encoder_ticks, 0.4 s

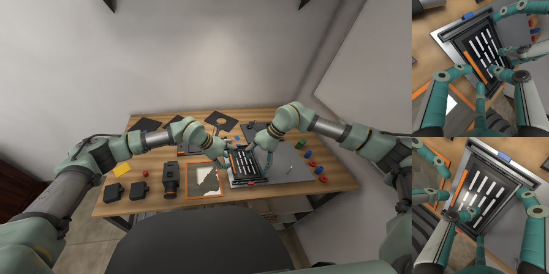R joints 69 56 -77 103 -112 86 -73, 473 -242 838, 0 37 -93, 0 -93 -37, 94, tips 0 -8 146, 68 39 147, -68 39 146. L joints 70 13 -85 93 -117 60 -31, 471 -147 842, 1 -65 -76, 0 -76 65, 36, tips 0 26 147, 23 -13 147, -22 -13 147. Torso joints 331. Base. Head -6 46. Camera 106 -10 1367, 69 -7 -72, -10 -100 0
2829,2690,1169,3218,776,3023,1222,94,0,-8,146,68,39,147,-68,39,146,2840,2201,1080,3102,718,2732,1696,36,0,26,147,23,-13,147,-22,-13,147,331,0,0,2048,1983,2569

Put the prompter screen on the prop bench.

2818,2690,1170,3211,785,3013,1213,93,0,-8,146,67,38,148,-68,40,146,2830,2187,1075,3081,715,2723,1691,36,0,26,147,23,-13,147,-22,-13,147,331,0,0,2048,1983,2567
